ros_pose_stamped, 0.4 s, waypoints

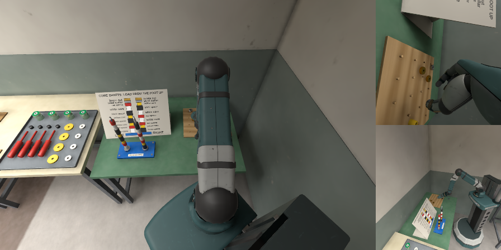R 502 -337 838, 6 -64 -77, 100 9 0, 22, tips 15 21 124, 15 72 125, 6 43 74. Base. Head -36 52. Camera 1 129 1645, 50 -36 -78, -58 -81 0
pose: {position: {x: 0.5025, y: -0.3375, z: 0.8384}, orientation: {x: 0.633, y: 0.694, z: -0.232, w: 0.251}}
gripper: {position: 0.0218}
thumb: {thumb_x: 0.0145, thumb_y: 0.0212, thumb_z: 0.1240}
index: {index_x: 0.0150, index_y: 0.0725, index_z: 0.1254}
middle: {middle_x: 0.0064, middle_y: 0.0434, middle_z: 0.0743}
base: {forward: 0.0000, left: 0.0000, turn_left: 0.000}
head: {pan: -0.621, tilt: 0.902}

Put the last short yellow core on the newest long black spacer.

pose: {position: {x: 0.4816, y: -0.4781, z: 0.7911}, orientation: {x: 0.701, y: 0.626, z: -0.255, w: 0.228}}
gripper: {position: 0.0220}
thumb: {thumb_x: 0.0147, thumb_y: 0.0218, thumb_z: 0.1240}
index: {index_x: 0.0150, index_y: 0.0721, index_z: 0.1254}
middle: {middle_x: 0.0064, middle_y: 0.0435, middle_z: 0.0746}
base: {forward: 0.0001, left: 0.0000, turn_left: 0.000}
